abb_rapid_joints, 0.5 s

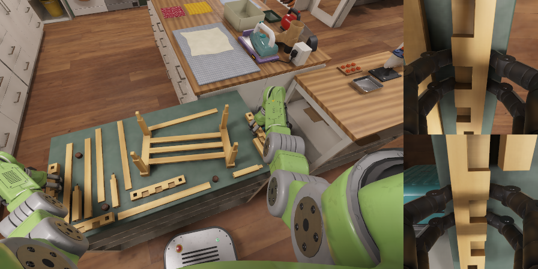R joints 23 31 22 31 149 100 27, 579 -411 18, 0 0 -100, -15 99 0, 29, tips 18 -22 145, 18 23 146, -18 23 146, -18 -22 145. L joints 47 33 13 39 148 104 19, 452 592 16, 0 0 -100, -15 99 0, 29, tips 19 22 146, 18 -23 145, -18 -23 146, -18 22 146. Torso joints 772. Base. Camera 104 -12 806, 54 -10 -84, -19 -98 0
T_ROB_R: MoveAbsJ [23.4,30.5,22.2,30.8,149.2,100.4,27.2], vmax, fine, tool0;
T_ROB_R: g_MoveTo 29.1;
T_ROB_R: Set_thumb [18.1,-22.1,145.4];
T_ROB_R: Set_index [18.4,23.0,145.9];
T_ROB_R: Set_middle [-18.4,22.8,145.9];
T_ROB_R: Set_ring [-18.4,-22.3,145.4];
T_ROB_L: MoveAbsJ [46.9,33.4,12.9,39.5,147.7,103.7,19.3], vmax, fine, tool0;
T_ROB_L: g_MoveTo 29.1;
T_ROB_L: Set_thumb [18.7,22.3,145.6];
T_ROB_L: Set_index [18.4,-22.8,145.4];
T_ROB_L: Set_middle [-18.4,-22.8,145.7];
T_ROB_L: Set_ring [-18.4,22.4,145.8];
Set_torso [772.3];
Set_base [0.0,0.0,0.0];

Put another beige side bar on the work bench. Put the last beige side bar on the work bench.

T_ROB_R: MoveAbsJ [23.4,30.4,22.3,30.9,149.1,100.5,27.2], vmax, fine, tool0;
T_ROB_R: g_MoveTo 31.3;
T_ROB_R: Set_thumb [18.1,-23.1,145.4];
T_ROB_R: Set_index [18.4,24.3,146.1];
T_ROB_R: Set_middle [-18.4,24.3,146.1];
T_ROB_R: Set_ring [-18.4,-24.0,145.7];
T_ROB_L: MoveAbsJ [46.8,33.3,13.0,39.5,147.7,103.8,19.3], vmax, fine, tool0;
T_ROB_L: g_MoveTo 31.4;
T_ROB_L: Set_thumb [18.7,23.9,145.8];
T_ROB_L: Set_index [18.4,-24.4,145.7];
T_ROB_L: Set_middle [-18.4,-24.4,146.0];
T_ROB_L: Set_ring [-18.4,23.9,146.1];
Set_base [0.1,-0.2,0.0];
